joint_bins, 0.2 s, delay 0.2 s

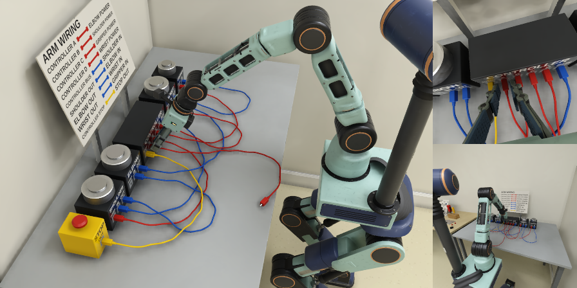R joints -11 23 -5 107 -2 21 7, 627 67 60, 49 2 -87, 4 -100 0, 25. Torso joints 206. Base. Camera 188 1059 1055, 17 -71 -68, -97 -24 0

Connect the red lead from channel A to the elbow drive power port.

161 110 157 145 156 133 71 46 128 128 128 128
